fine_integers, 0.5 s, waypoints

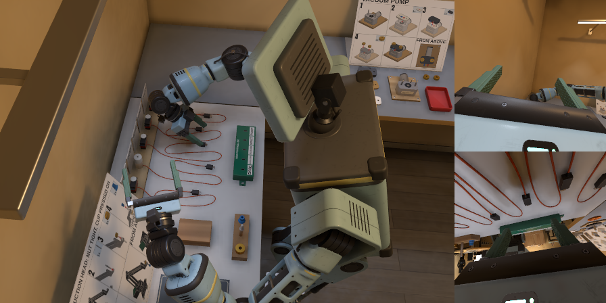R 422 -309 74, -72 5 -70, -5 -100 -1, 82. L 503 145 467, 31 -89 34, -94 -35 -6, 110. Base. Camera 291 833 1462, 2 -61 -79, -100 -7 3
42209,-30905,7448,-28603,701,12124,8185,50312,14500,46740,11269,-8586,16863,11000,0,0,0

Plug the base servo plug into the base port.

42558,-31257,1600,-28612,883,12099,2825,50345,14499,46769,11268,-8581,16859,11000,-11,2,-1
